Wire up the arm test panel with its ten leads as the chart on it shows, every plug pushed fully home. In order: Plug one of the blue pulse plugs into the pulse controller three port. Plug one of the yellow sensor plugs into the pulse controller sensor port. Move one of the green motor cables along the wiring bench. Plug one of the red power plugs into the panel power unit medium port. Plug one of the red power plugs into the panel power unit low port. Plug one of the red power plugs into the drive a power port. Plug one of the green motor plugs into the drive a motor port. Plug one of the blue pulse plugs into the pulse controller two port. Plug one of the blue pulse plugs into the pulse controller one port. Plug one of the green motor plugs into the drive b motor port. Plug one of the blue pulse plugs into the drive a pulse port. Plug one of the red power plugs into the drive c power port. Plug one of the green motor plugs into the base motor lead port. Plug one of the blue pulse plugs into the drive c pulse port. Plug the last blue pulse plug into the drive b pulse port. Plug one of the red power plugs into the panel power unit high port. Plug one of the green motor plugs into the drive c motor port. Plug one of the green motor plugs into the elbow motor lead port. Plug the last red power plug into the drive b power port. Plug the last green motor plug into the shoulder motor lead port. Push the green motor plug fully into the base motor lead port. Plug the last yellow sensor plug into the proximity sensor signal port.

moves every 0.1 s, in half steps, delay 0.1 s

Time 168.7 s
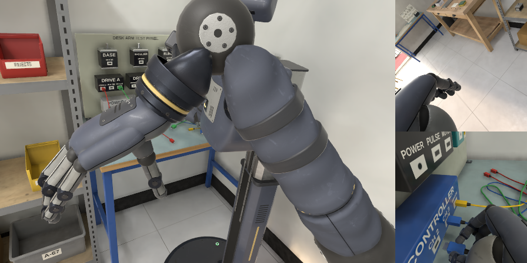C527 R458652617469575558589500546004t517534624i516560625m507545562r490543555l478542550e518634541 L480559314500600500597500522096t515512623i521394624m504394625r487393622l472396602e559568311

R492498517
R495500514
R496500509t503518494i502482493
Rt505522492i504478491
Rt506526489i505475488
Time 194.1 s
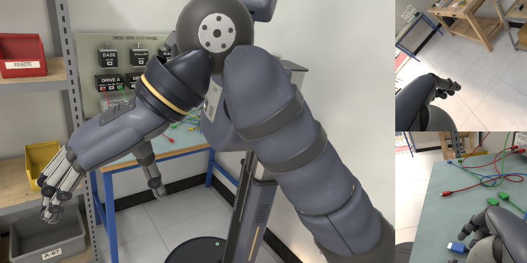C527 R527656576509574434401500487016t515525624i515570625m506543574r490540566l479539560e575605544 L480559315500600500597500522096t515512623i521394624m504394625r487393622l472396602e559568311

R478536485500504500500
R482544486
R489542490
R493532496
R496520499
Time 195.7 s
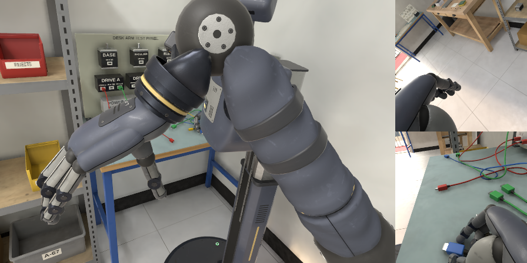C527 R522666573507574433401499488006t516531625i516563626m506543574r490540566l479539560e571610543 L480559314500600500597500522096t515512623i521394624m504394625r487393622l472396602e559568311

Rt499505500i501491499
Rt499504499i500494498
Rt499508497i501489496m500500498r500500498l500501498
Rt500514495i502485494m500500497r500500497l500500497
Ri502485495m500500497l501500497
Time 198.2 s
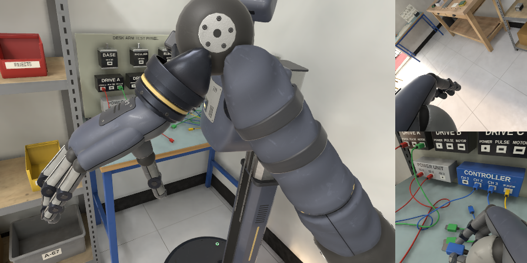C527 R501639579449576460439501579005t516532625i515560626m506545565r490542558l478541553e582613512 L480559315500600500597500522096t515512623i521394624m504394625r487393622l472396602e559568311

R470498504502538499500l501500500e525472483
R470498506501538498500i501491497e525468493
R470498506499538498500t501510497i502490496e516478498
R470496504500538500500t501509498i501491497r500500499e505494497
R468496502500540500500t501508498i501492498e490516494
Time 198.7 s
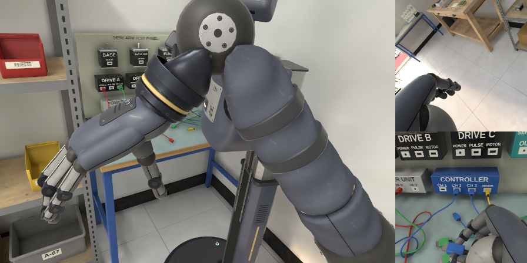C527 R493638581439577480470501595005t516532625i516559626m506545565r490542558l479541553e587607510 L480559315500600500597500522096t515512623i521394624m504394625r487393622l472396602e559568311

R468496502500540500500e477534491
R469496502499540498500t501508498r500500501e467544494
R470496504499540498500e460548498
R469496506501538498500t501509498i501490497e456546507
R469496506501538498500t502510497i502489496m500500499r500501499l500501499e453544518
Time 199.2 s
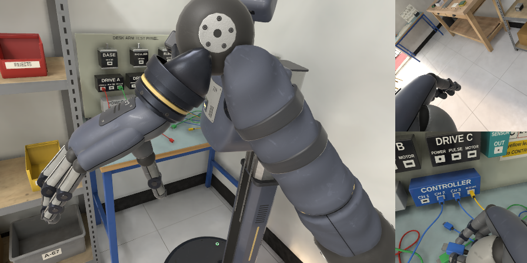C527 R484637582437577503506501600005t515533625i515560626m506545565r490542558l479541553e578618509 L480559314500600500597500522096t515512623i521394624m504394625r487393622l472396602e559568311

R469498506499540498500t502512497i502487496r500501498e452542529
R467498507500540500500t502513496i502486495m500500498e448540540
R467498507499540498500t502514495i503485495e445534551
R467498507499538498500t502515495l500500499e441528561
R467498509499538498500r500500499e436524562
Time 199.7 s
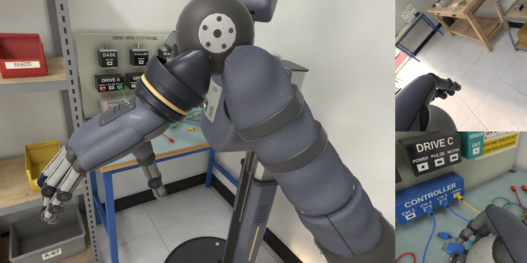C527 R476636584442578526541501591004t516533624i516560626m507545563r490543557l478542551e564627521 L480559314500600500597500522096t515512623i521394624m504394625r487393622l472396602e559568311

R469498508499538498500t502514496i502484494e419532548
R467496507499538498500e405538531
R462500512499538498500e393536526
R451504527499540498500e380530525
R440510547498538499500e363528507
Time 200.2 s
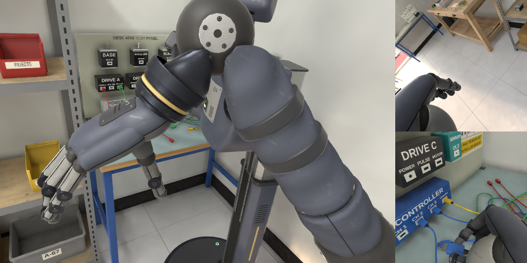C527 R466636589456578544571500570004t516533624i516559626m507545563r490543556l478542551e538636530 L480559314500600500597500522096t515512623i521394624m504394625r487393622l472396602e559568311

R430518566498534499500t502513496i501487495e354522488
R432532571499526498500t502511497i501489496e377508497
R440544565500518500500t503513496i502487496e416496511
R456550553500512500500t502514495i502486495
R472548536t502515495i502485495
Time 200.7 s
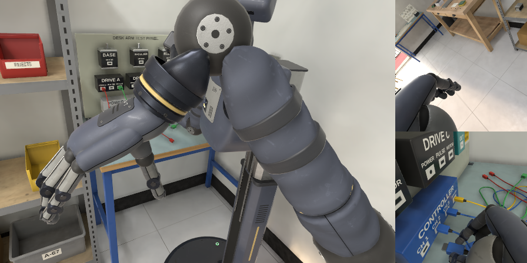C527 R450645606468579552585500552004t516533624i516560626m507545563r490543556l478542551e509638531 L480559315500600500597500522096t515512623i521394624m504394625r487393622l472396602e559568311

R485542521
R492528510t502514496
R497516505t502512497i502486496
R499508502t502508498i502490497
R499506502t501507498i501492497m500500501r499500501l501500501
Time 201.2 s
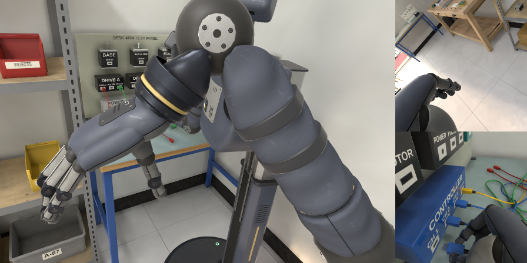C527 R448652609468579552585500552004t516533624i515560626m507545563r490543556l478542551e508638531 L480559314500600500597500522096t515512623i521394624m504394625r487393622l472396602e559568311

hold
Rm500500502r500500502l501500502
Rt502507498i501492498
hold
hold
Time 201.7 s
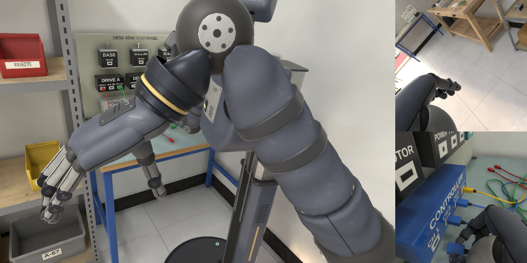C527 R448652609468579552585500552005t516533624i515561626m507545565r490543558l479541553e508637531 L480559314500600500597500522096t515512623i521394624m504394625r487393622l472396602e559568311

hold
hold
hold
R496498501504508499500
R492494502506516498500
R490494501505518497500
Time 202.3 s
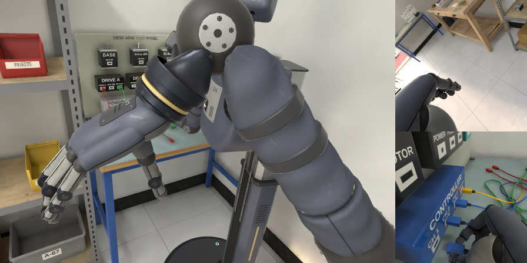C527 R447652610471578556588499548005t516533624i515561626m507545565r490543558l479541553e505637531 L480559315500600500597500522096t515512623i521394624m504394625r487393622l472396602e559568311

R492494502505516497500
R491496506503510497500
R493498512
R495500514
R495502512
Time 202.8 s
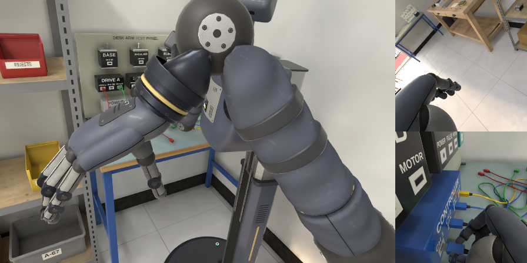C527 R445651612477577560591496540005t516533624i515561626m507545565r490543558l479541553e499635532 L480559315500600500597500522096t515512623i521394624m504394625r487393622l472396602e559568311

hold
Ri501490497l500499500
Rt502508498i502488497r500500499
Rt502510497i502487496m500500499l500500499
Rt502511497i502486495r500500498
R497500503t502516495i503481493
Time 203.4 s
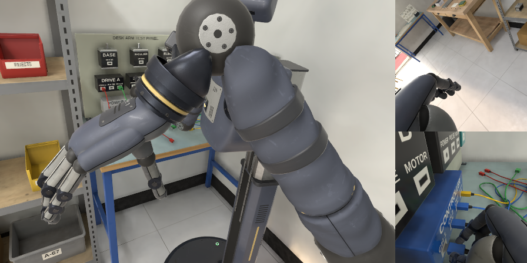C527 R445651612477577560591496540004t515533624i515560626m507545564r490543558l478541552e499635532 L480559314500600500597500522096t515512623i521394624m504394625r487393622l472396602e559568311

R493500506500502500500t504528488i506470486r499500500
R490500509500506500500t506539480i509460477
R488500511501506502500t507539479i509460476
R489500515501506502500t507538480m500500499r500501499
R488502518i509459475l500501499
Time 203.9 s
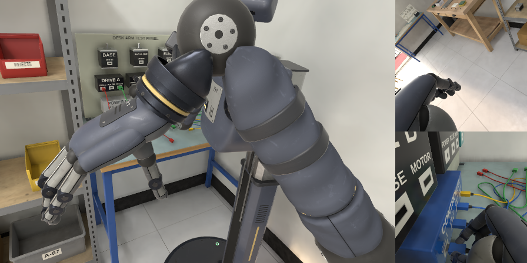C527 R444651613479577560593496537002t514536623i515560626m507545564r489543557l478541552e495634533 L480559314500600500597500522096t515512623i521394624m504394625r487393622l472396602e559568311

R489502520t509536481
R488504518502504499500
R491504513502510499500
R488502511502512499500
R488502511500512500500
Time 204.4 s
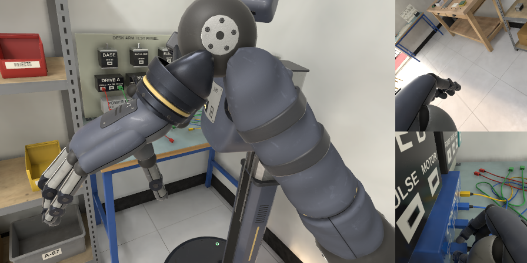C527 R443651614484577562595495531001t512537623i515562626m507545563r490543556l478542551e491632534 L481559314500600500597500522096t515512623i521394624m504394625r487393622l472396602e559568311

Rt512534482i510456474
hold
hold
R499502502t507517493i505475490e509500504
R505500495t499500500i500499500
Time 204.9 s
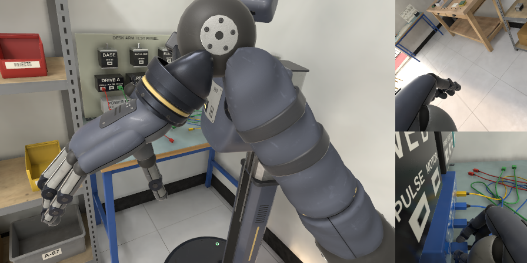C527 R443651614487577562596495526000t511538622i515563626m507545563r490543556l478542551e490631534 L480559314500600500597500522096t515512623i521394624m504394625r487393622l472396602e559568311

R503500497t498499500i497502500
R503498497t498498500i492504500
R510488483500490500500t500497499i497504499
R519476470500480500500t501492500i498506499m500500502r500499502l500499501
R527470462500470500500t502489501i498508498m500499505r500498506l501498505
